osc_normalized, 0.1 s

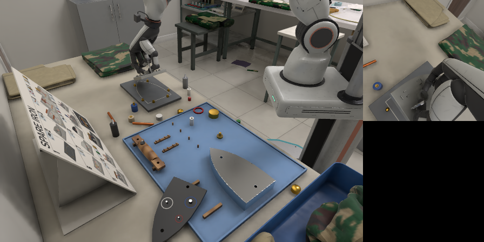R 694 2 97, -25 30 -92, 82 -44 -37, 10, tips 25 44 155, 26 86 157, 9 64 89, -14 61 79, -31 59 72. Base. Camera 475 902 551, 7 -79 -61, -100 -8 -2

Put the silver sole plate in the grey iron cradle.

[-0.007, 0.005, -0.015, -0.016, -0.010, -0.001, 1.00, 0.000, 0.000, 0.000, 0.000, 0.000, 0.000, 0.000, 0.000, 0.000, 0.000, 0.000, 0.000, 0.000, 0.000, 0.000, 0.000, 0.000, 0.000]
